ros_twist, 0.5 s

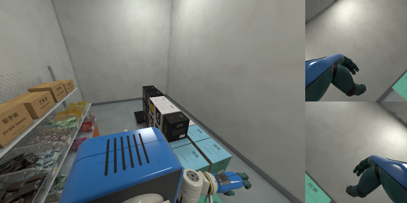R 468 -188 1082, 66 9 -74, 74 11 67, 44, tips 15 17 124, 21 76 126, 4 76 125. L 469 193 1082, 66 -10 -74, -73 10 -67, 44, tips 15 -18 124, 21 -76 125, 4 -77 125. Base. Head 72 25. Camera 80 91 1566, 28 86 -43, 95 -31 0

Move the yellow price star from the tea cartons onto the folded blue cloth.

right_twist: {linear: {x: 0.000, y: 0.000, z: 0.000}, angular: {x: 0.00, y: 0.00, z: 0.00}}
right_gripper: {position: 0.044}
right_thumb: {thumb_x: 0.000, thumb_y: 0.000, thumb_z: 0.000}
right_index: {index_x: 0.000, index_y: 0.000, index_z: 0.000}
right_middle: {middle_x: 0.000, middle_y: 0.000, middle_z: 0.000}
left_twist: {linear: {x: 0.000, y: 0.000, z: 0.000}, angular: {x: 0.00, y: 0.00, z: 0.00}}
left_gripper: {position: 0.044}
left_thumb: {thumb_x: 0.000, thumb_y: 0.000, thumb_z: 0.000}
left_index: {index_x: 0.000, index_y: 0.000, index_z: 0.000}
left_middle: {middle_x: 0.000, middle_y: 0.000, middle_z: 0.000}
cmd_vel: {linear: {x: 0.004, y: 0.166}, angular: {z: 0.000}}
head: {pan: 0.00, tilt: 0.00}
